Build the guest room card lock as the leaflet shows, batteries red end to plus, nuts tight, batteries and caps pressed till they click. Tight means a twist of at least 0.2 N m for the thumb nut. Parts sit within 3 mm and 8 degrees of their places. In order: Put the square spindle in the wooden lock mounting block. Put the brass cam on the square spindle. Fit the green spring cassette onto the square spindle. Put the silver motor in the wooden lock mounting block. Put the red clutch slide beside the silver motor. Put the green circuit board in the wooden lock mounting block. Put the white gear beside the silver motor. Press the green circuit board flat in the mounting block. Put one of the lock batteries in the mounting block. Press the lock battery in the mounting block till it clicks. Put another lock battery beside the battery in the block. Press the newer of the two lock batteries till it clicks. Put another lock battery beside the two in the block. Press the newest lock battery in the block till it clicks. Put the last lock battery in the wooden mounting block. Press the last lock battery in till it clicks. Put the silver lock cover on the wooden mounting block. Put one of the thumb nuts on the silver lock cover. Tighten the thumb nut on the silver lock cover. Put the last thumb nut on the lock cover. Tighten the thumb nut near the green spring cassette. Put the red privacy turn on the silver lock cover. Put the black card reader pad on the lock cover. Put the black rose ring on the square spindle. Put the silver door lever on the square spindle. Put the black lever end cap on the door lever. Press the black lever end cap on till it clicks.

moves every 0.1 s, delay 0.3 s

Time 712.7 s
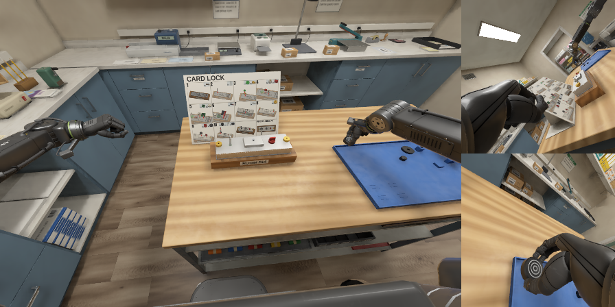C549 R619613367501600500543500590036t513514604i520562605m505562605r492535548l482534544e620553272 L409597358559573534433568470000t529446585i517465554m504466554r492468549l481468546e382563268 E495548

R440491499499490500500e491492515
R440490500500490500500t500516497i499492499r500501499l500501499e489492518
R440490500500490501500e487493520
R441491500500490501500
R441492499500490501500
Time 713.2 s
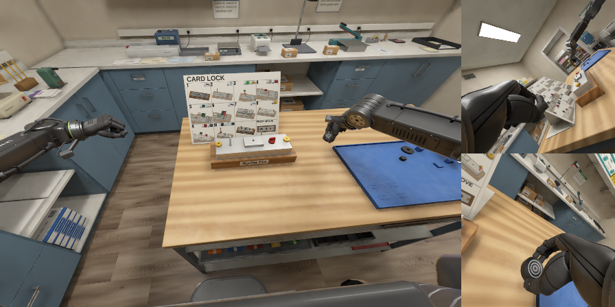C549 R596608367501600500530500595036t513514604i520562605m505562605r492535548l482534544e619551275 L409597358559573534433568470000t529446585i517465554m504466554r492468549l481468546e382563268 E495548

R440492499500490501500
R440493499500490501500
R440492500500490500500e477492527
R441491501500490500500e474491528 Le502503502
R441491501500491500500e472491528
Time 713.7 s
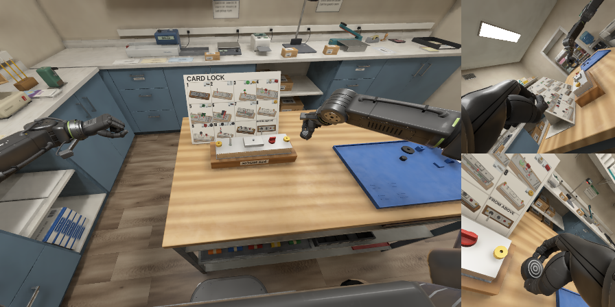C549 R574605367500600500518500598035t512514604i520562605m505563605r492536547l482535543e614548283 L409596358559573534433568470000t529446585i517465554m504466554r492468549l481468546e382563268 E495548

R442493499500491500500e471493526
R450496499500492500500
R459499499500493500500
R468500501500494500500
R471501501501495499500
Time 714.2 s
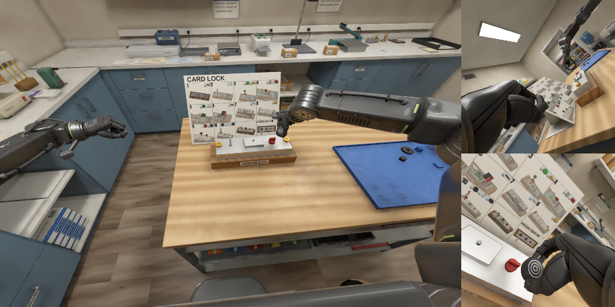C549 R547602368501600500504500600035t512514604i520562605m505563605r492536547l482535543e604545293 L409597358559573534433568470000t529446585i517465554m504466554r492468549l481468546e382564268 E495548

R472502500501495499500
R471503499501496499500
R471503499500495499500
R472503500500496499500
R480505500e483500510
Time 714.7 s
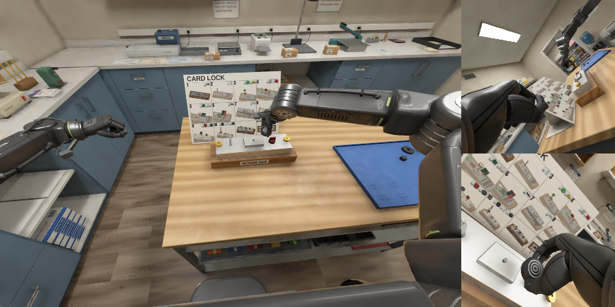C549 R533602368502600500496500600035t512514604i520562605m505563605r492536547l482535543e596544300 L409596358559573534433568470000t529446585i517465554m504466554r492468549l481468546e382564268 E495548

R488507500t502516497
R495509499
R498511499
R498511498
R499510498
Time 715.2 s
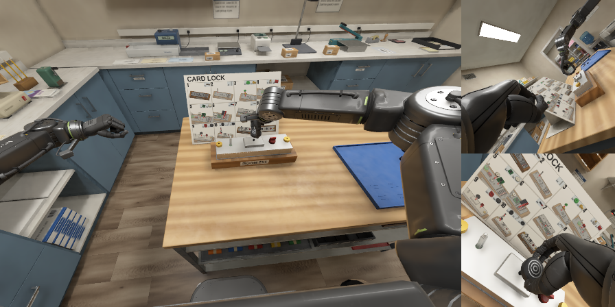C549 R525605369503600500492500600035t512514604i520562605m505563605r492536547l482535543e589545304 L409597358559573534433568470000t529446585i517465554m504466554r492468549l481468546e382564268 E495548

R499507498
hold
hold
hold
hold
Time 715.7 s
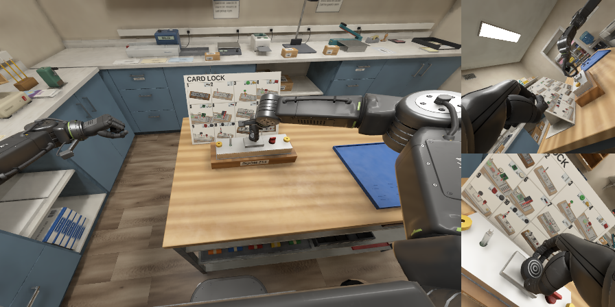C549 R524609368503600500492500600035t512514604i520562605m505562605r492536547l482535543e588547305 L409597358559573534433568470000t529446585i517465554m504466554r492468549l481468546e382564268 E495548

hold
R502499499
R503500499
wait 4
R500500499
R500501499
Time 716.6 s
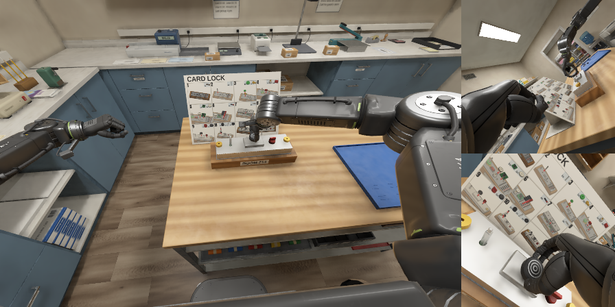C549 R524609368503600500492500600035t512514604i520562605m505562605r492536547l482535543e588547305 L409597358559573534433568470000t529446585i517465554m504466554r492468549l481468546e382564268 E495548

R500502499
R501503499
hold
hold
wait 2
R500500498
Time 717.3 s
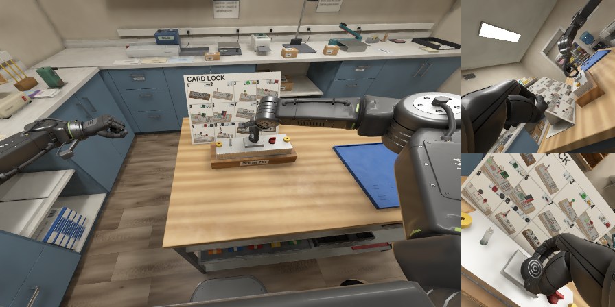C549 R524610368503600500492500600035t512514604i520562605m505562605r492536547l482535543e588548305 L409597358559573534433568470000t529446585i517465554m504466554r492468549l481468546e382564268 E495548

hold
R500501498
R501502499
R502503499
R502504499
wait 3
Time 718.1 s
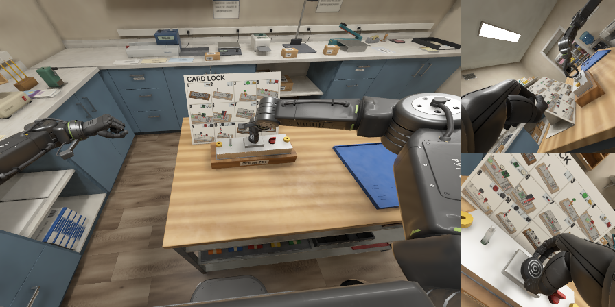C549 R524611368503600500492500600035t512514604i520562605m505562605r492536547l482535543e587548305 L409597358559573534433568470000t529446585i517465554m504466554r492468549l481468546e382564268 E495548

hold
R500500499
R500501499
hold
R500501498
